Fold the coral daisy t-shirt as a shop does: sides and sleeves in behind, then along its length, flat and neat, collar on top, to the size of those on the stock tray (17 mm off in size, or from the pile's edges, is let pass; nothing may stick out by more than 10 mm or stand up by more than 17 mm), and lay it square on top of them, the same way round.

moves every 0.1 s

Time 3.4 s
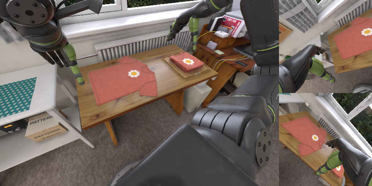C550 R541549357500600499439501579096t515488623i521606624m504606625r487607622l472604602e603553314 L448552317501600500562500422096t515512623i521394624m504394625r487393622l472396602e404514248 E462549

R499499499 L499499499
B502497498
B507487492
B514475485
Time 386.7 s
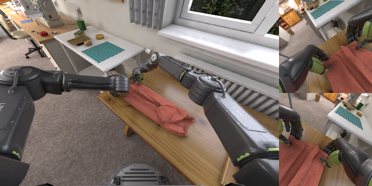C550 R492625379488597481419502559017t516529625i521562625m504560625r487560621l472563610e557569312 L473625355518597514569498428016t515471625i521441625m504440625r487440622l472440609e413556306 E500549

R501501498t499506499i500495500m500495500r500495500l500494500 L500501498t499493499i500505500m500505500r500505500l500505500
R501502498t499507499i500495500m500495500r500495500l501494500 L500501498t500492499i500506500m500505500r500505500l500505500
R502502498t500507499i500495500m500495500r500495500l501494500 Lt500492499i500506500m500506500r500505500l500505500
Ri500494500m500494500r500495500l500494499 L501501498i500506499m500506499r500505500l500505500
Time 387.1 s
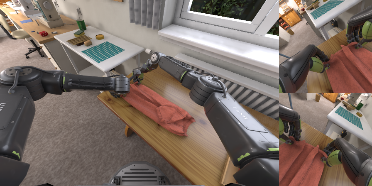C550 R492625379488597481419501559008t515533625i521557626m504555626r487554622l472556610e558569312 L473625355517597515569498428006t516466625i521446626m504444626r487445622l472445609e414556306 E500549

R502502498t500506500i500494500m500494500r500495500l500494499 Lt499498499i500507498m500507499r500506500l500505500
R502502497t500506500i500493499m500494500r500495500 Lm500507499r500505500
R503502497t500508499i500492498m501494499 L502501498t499496499i499502499m500504499
Rt500513496i499492497m501494497 Lt501479493i498509496m500504497
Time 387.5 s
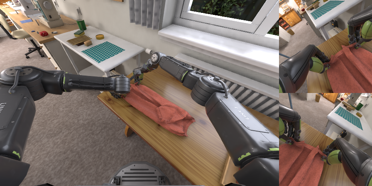C550 R493624379488597481419501559001t515535626i522552626m504551627r487548622l472549609e559569312 L474625355517597515569499428003t515467625i522449626m504449626r487452622l472451609e414556306 E500549

Rt503530488i498483493m501490495 Lt504464484i498517492m501508494
Rt505543477i497476488m501486492 Lt506455475i498525488m501512493
Rt506545473i498473486m502485491 Li498525487
hold
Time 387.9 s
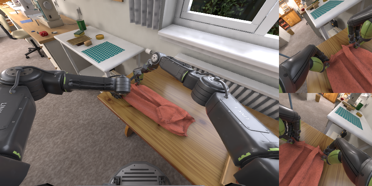C550 R493624378488597481419501559000t515537625i521551626m504551626r487547622l472549609e559570312 L474625354517597515569498428000t516462624i521447626m502450625r487453622l472451609e414556306 E500549

Li497528486
R502501499t506545474 L500500499t505459476
R502499499i497473486m503485492 L500497499
R502495498 L500494498t505459476
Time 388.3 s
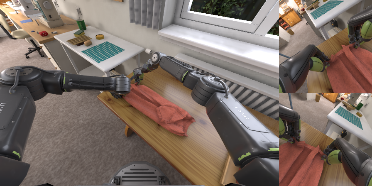C550 R493624378488597481419502559000t515537625i521551626m503550626r487547622l472549609e560569311 L474624354517597514569498428000t517460624i522446627m502450625r487453622l472451609e414556306 E500549

R502492497e506493501 L501491498i496528486e501493501
R503489497t505542478i497475488m503486493 L502489497t503467483i497524489m503509495
R503487496t504535484i497480491m502488494 L503488496t502474489i497520492m503506497
R504487496t502527489i498484493m503490495 L504487496t501480492i498517494m502505498
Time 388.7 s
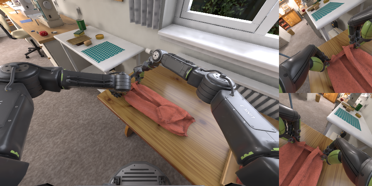C550 R494620377488597481419502559000t515536625i522551626m501550627r487547622l472549609e563566312 L475620353517597514569498428000t517461624i523446627m503450625r487453622l472451609e414553306 E500549

R505487496t502526490i498485494m503491496 L505487496
R505487495t502527490 L505488495m501506497
R506488494i495486494 L505489494500500501500t501478491i497516494
R506489493501500501500i493489495 L506489494
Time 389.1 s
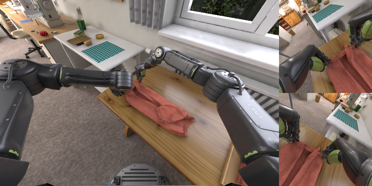C550 R496615375488597481419501559000t513538625i523548625m503550627r487547622l472549609e568564311 L477615351517598514569499428000t516462625i522447626m504450626r487453622l472451609e415551306 E500549

R506490494 L507490494501500501500
R506491494i498488495 L507491495
R505492495 L505493495
R504494496 L503495496
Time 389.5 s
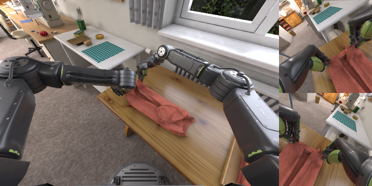C550 R499612373487597482419500559000t512538625i525546624m502551627r487547622l472549609e573563311 L479612349516598515569500428000t516462625i522447626m504450626r487453622l472451609e417550307 E500549

Ri495491496 L502497497
hold
hold
Ri498489495
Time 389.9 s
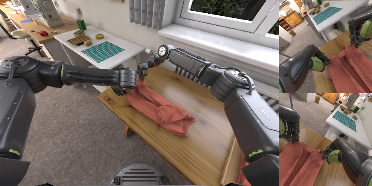C550 R499611373487597482419500559000t511538625i521548625m502551627r487547622l472549609e574563310 L480612349516598515569500428000t516462625i522447626m504450626r487453622l472451609e417549307 E500549

hold
hold
R499499498
hold
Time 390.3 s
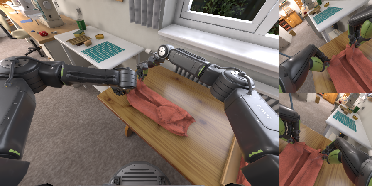C550 R499611373487597482419501559000t512539625i524547625m502551628r487547622l472549609e574563310 L480612349516598515569500428000t516462625i522447626m504450626r487453622l472451609e417549307 E500549

hold
R503495497 L502495498e501495500
R505491495e508497498 L505491496e503493502
R508488493e511493498 L508488493e505494503
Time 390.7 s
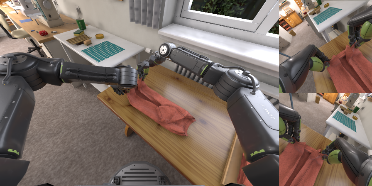C550 R500609372487597482419500559000t512539625i524547625m502551628r487547622l472549609e576562310 L481609348516598515569500428000t516462625i522447626m504450626r487453622l472451609e418547307 E500549

R509486493e512491497 L509487492e508493503
R510488491 L510488491
R511486490 L511486491
R512487489500500501500 L512487489
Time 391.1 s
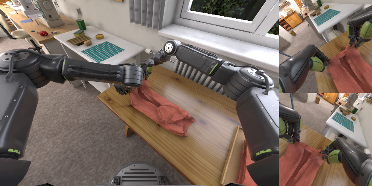C550 R504605369487597482419501559000t512539625i524547625m502551628r487547622l472549609e582559308 L485605345516598515570500428000t516462625i522447626m504450626r487453622l472451609e421545308 E500549

R512487489 L512488489
R512488490 L512489489
R511490490 L511490490
R509492491 L510492491
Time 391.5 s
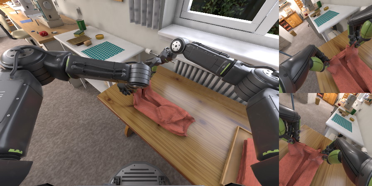C550 R510600364486597482419500559000t512539625i524547625m502551628r487547622l472549609e589557305 L491600340516598515570500428000t516462625i522447626m504450626r487453622l472451609e426543309 E500549

R507494493 L507494493
R504496496 L504497496
R501498498
hold
hold
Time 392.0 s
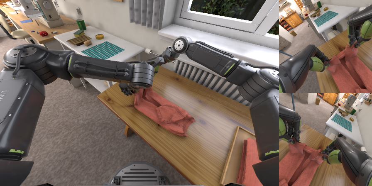C550 R512599363486597482419500559000t512539625i524547625m502551628r487547622l472549609e591557304 L493599339516598515570500428000t516462625i522447626m504450626r487453622l472451609e428543310 E500549

hold
B498497500
B491490500
B481479500
